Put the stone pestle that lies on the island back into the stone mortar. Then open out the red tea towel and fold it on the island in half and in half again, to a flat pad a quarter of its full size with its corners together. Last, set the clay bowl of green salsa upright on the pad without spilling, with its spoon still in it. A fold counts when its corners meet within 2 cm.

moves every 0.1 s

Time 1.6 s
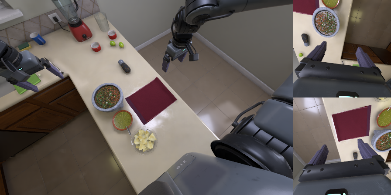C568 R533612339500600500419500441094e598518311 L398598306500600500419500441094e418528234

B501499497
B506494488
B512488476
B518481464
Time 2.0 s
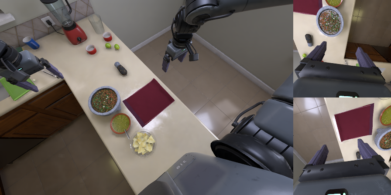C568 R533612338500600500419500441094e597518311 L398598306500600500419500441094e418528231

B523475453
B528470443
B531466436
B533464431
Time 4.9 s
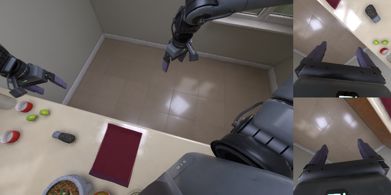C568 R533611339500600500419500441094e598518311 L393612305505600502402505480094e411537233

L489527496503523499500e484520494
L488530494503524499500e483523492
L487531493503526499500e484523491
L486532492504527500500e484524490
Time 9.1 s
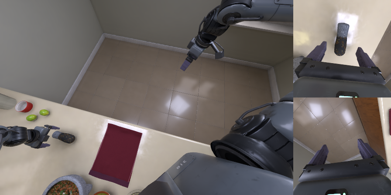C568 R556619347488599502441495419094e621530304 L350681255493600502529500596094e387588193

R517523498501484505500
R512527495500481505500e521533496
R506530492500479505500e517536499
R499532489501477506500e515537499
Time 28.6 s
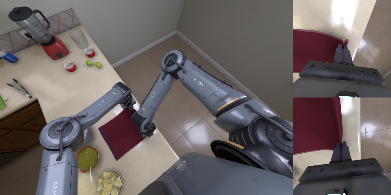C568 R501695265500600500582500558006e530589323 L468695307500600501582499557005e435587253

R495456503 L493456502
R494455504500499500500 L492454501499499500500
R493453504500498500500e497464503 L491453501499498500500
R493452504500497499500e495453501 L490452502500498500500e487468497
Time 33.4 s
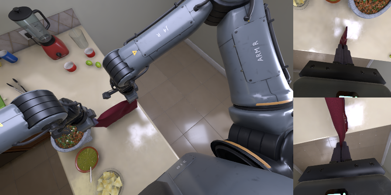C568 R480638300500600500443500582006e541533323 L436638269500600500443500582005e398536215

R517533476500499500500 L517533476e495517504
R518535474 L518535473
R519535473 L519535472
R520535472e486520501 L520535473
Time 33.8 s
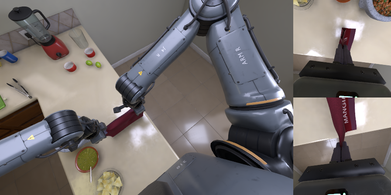C568 R488653289500600500443500582006e537542325 L444653258500600500443500582005e396545217

R520535472 L520535472
R519535472 L519535472
R519536472 L519536472e503529513
R520536473 L519536472e502536510
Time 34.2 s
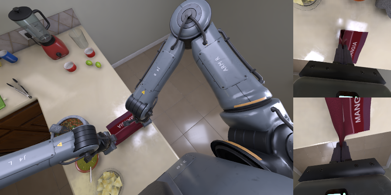C568 R497669276500600500443500582006e529554324 L453669245500600500443500582005e397557223

R520536472 L519535472
R520536471 L520536472e502551501
R519535472e489545493 L520536472e501556495
R519535472e498554494 L519536472e505550495
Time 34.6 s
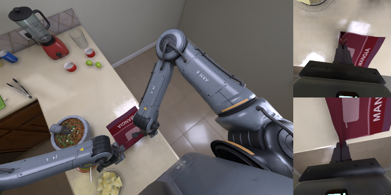C568 R505685263500600500442500582006e522572321 L462685233500600500443500582005e398579223

R519535473e506558494 L519534473e505548491
R519533474e510556492 L519532474e507546488
R518530475e511550490 L517530475e507543483
R515526478e512543489 L515526477e507537481
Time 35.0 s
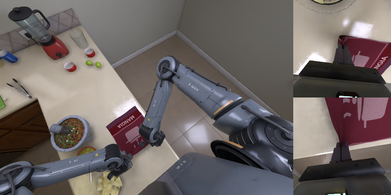C568 R514700252500600500443500582006e525597318 L470700221500600500443500582005e401600218

R513520482e513535490 L513520481e505530481
R511515485e509525491 L511515485e504525482
R507510490e506517494 L507510491e503516487
R503506494500500500540e507512497 L504506494500500500540e501507494
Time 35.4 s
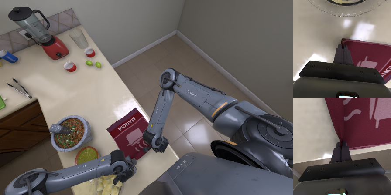C568 R518707245500600500442500582006e530609314 L475707215500600500443500582005e403611211

R502502498500500500540 L501504497500500500540e500502498
R501501499500500500540 L500504498500500500540
R500500500500500500540 L499503499499499500540
R500500500500500500540 L499503499499499500540
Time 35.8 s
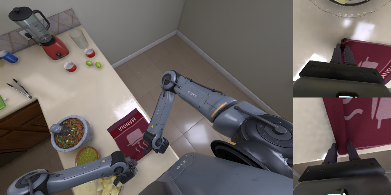C568 R519708244500600500442500582041e531610313 L475708214500600500443500582021e404612211

R500499500500500500529 L500500501500500500540
L499499500500500500534
hold
hold
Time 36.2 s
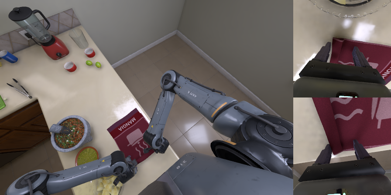C568 R519708244500600500442500582070e531610313 L475708214500600500442500582070e404611211

hold
R499499501 L500499501
R497491504 L497491504
R494481508 L494481508
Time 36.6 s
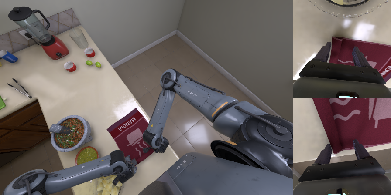C568 R518705245500600500442500582070e530609314 L474705215500600500442500582070e403610211

R489474516 L489474516
R485472523 L485472523
R480478530 L479478530
R475487534 L476487534e488474502
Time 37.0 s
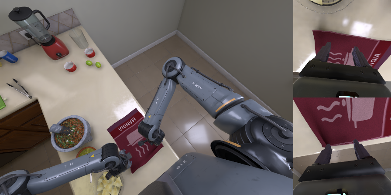C568 R512695255500600500442500582070e532598320 L468695224500600500443500582070e399601213

R473492538 L473492538
R472495541 L472495541
R472496541 L472496541
R471496540500500500497 L472497540500500500497
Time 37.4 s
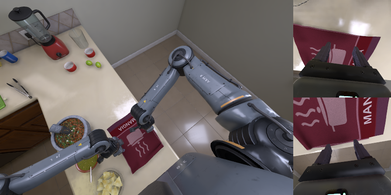C568 R498692274500600500442500582070e537589326 L454692244500600500442500582070e395592213

R472498541 L471498541e498487505
R472500541 L471499541e500488508
R471501541 L472501541e503492510
R473503539 L473503539500500500483
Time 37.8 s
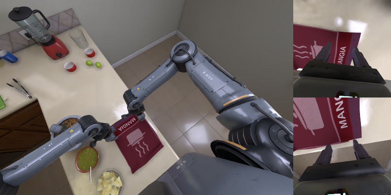C568 R485692293501600500442500582067e538585327 L441692262500600499443501582060e395587216

R478504531500500501483 L478504532
R484503522 L485503522
R492502511 L493502510
L497501503
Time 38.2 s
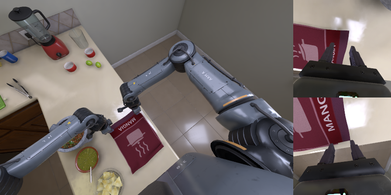C568 R479693301500600500442500582050e536584327 L435693270500600499442501582050e397587220

hold
L500500500
R500501500 L500501499
R499508499500499500500 L500508496500499500500
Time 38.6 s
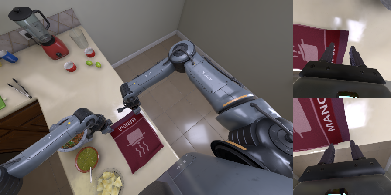C568 R479694301500600500442500582050e536584327 L435694270500600500442500582050e397587219

R497517498499497499500 L500518493500497500500
R496526496499496499500 L500526490499496500500
R495530496499496500500 L500529489499496499500
R497526497500496500500 L500526491500497499500
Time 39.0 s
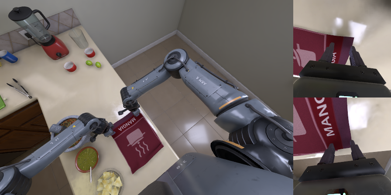C568 R477705299501600499438502578050e532591323 L435705266501600498438502578050e398594218

R498520499500498500500 L500520495500498500500e504509500
R499514500 L500513499
R500508501 L500508501
R500504500 L500504500
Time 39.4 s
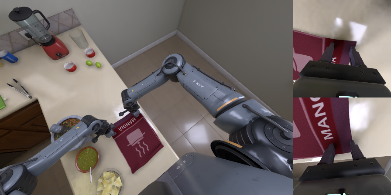C568 R477710299501600499437502577050e530595321 L435710265501600498437502578050e400597218

hold
R501502499500500500490 L500502499500500500490
R501502499500500500490 L500502499500500500490
R500502499500500500490 L500502499500500500490
hold
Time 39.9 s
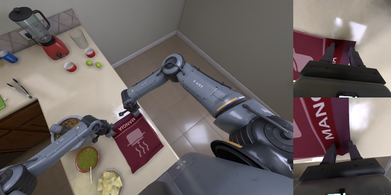C568 R477710299501600499437502577040e530595321 L435710265501600499437502578040e399597218

R501502500500500500490 L500502499500500500490
R501502500500500500490 L500502499500500500490
R501502500500500500490 L500502499500500500490
L500502499500500500490
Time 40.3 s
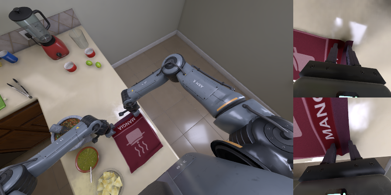C568 R477710299501600498437502577040e530595321 L435710265501600498437502578023e399597218

L500502499500500500490
L500502499500500500490
R501502499500500500490 L500502500500500500490
R501502499500500500490 L500503499500500500494
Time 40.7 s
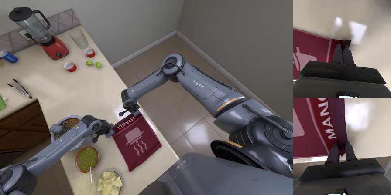C568 R477710299501600498437502577020e530595321 L435710265501600499437502577005e400597218

R501502499500500500490 L500502499500500500495
R501502500500500500490
R501502500500500500493
R500502500501500500495
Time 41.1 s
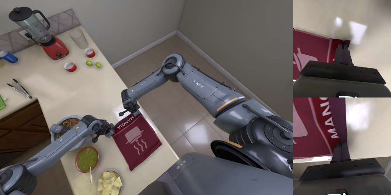C568 R477710299501600498437502577003e530595321 L435710265501600499437502577003e399597218

hold
R501502500
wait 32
L501502498
R502498498 L502498496
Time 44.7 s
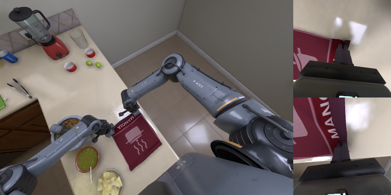C568 R477710299501600499437502577003e530595321 L435710265501600499437502577003e400597218

R503493496 L503493494
R505484492500500501500 L505484493501500501500
R507477490501500501500 L507477491
R511474487e507482509 L510474487
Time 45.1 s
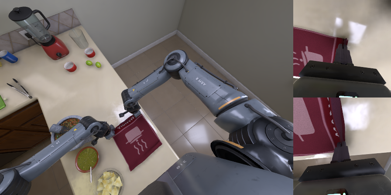C568 R479704296500600499436501577003e533591323 L438704262500600499437501578003e397594215

R514472483500501500500 L512472484500501500500
R518472480500502500500 L516472481500502500500e492486494
R521472475500503500500 L518472479500502500500e494485497
R523472472500503500500 L520472476500502500500
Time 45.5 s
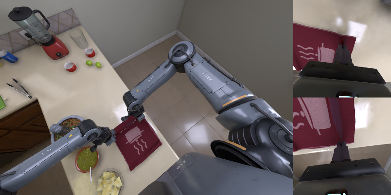C568 R487691287500600500439500579003e537584327 L444691254500600500439500579003e393588213

R524472472500502500500 L521473476500503500500
R524474473500502499500 L521474477500503500500e499487504
R521476475500503499500 L519475479499502500500e501480511
R516482481 L513481484499502500500e503483511
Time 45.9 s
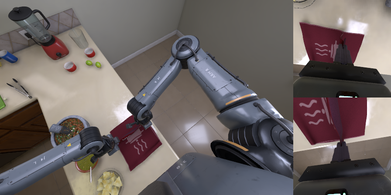C568 R497679275500600500442500581003e538580328 L453679244500600500442500581003e393581214

R511488488 L509489489e502490507
R505494494 L504495495e500496502
L501498499
L500500500
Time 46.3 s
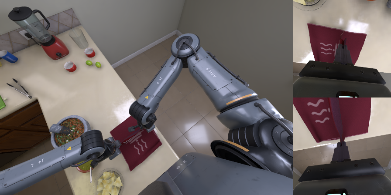C568 R500676272500600500442500582003e537578328 L456675241500600500442500582003e393578216

hold
R500500500500501500500
hold
hold
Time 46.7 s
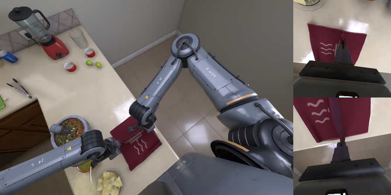C568 R500676272500600500443500582003e537578328 L456676241500600500442500582003e393579216

hold
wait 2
B496500500
B488500499
B477500499
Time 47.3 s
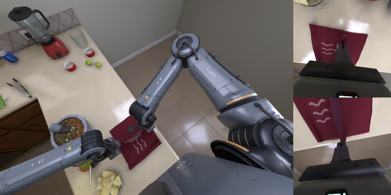C568 R500676272500600500443500582003e536579329 L456676241500600500442500582003e392579217

B467501499
B458501499
B451501498
B445500498
